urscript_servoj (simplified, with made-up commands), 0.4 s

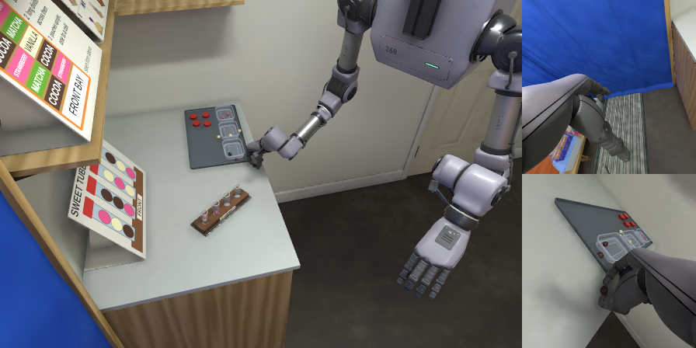R joints -15 8 82 -30 -75 109, 269 -432 16, 0 0 -100, -13 -99 0, 12, tips 15 28 125, 22 65 125, 5 44 74, -11 40 66, -27 38 59. L joints 4 14 127 11 -93 8, 457 313 314, 0 0 -100, -100 0 0, 96, tips 15 12 123, 26 -105 124, 5 -106 125, -16 -106 122, -40 -102 103. Torso joints 779. Base. Camera 1023 394 1040, -50 -52 -70, -72 69 0
right: servoj([-0.2616, 0.1311, 1.4301, -0.5271, -1.3161, 1.9050])
right: rq_move(224)
right: set_thumb([0.015, 0.028, 0.125])
right: set_index([0.022, 0.065, 0.125])
right: set_middle([0.005, 0.044, 0.074])
right: set_ring([-0.011, 0.040, 0.066])
right: set_little([-0.027, 0.038, 0.059])
left: servoj([0.0626, 0.2369, 2.2183, 0.1972, -1.6209, 0.1421])
left: rq_move(0)
left: set_thumb([0.015, 0.012, 0.123])
left: set_index([0.026, -0.105, 0.124])
left: set_middle([0.005, -0.106, 0.125])
left: set_ring([-0.016, -0.106, 0.122])
left: set_little([-0.040, -0.102, 0.103])
set_torso([0.779])
set_base([0.000, 0.000, 0.0000])

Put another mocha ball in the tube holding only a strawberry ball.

right: servoj([-0.2616, 0.1309, 1.4296, -0.5272, -1.3151, 1.9061])
right: rq_move(240)
right: set_thumb([0.015, 0.034, 0.125])
right: set_index([0.022, 0.061, 0.125])
set_base([0.000, 0.000, 0.0003])
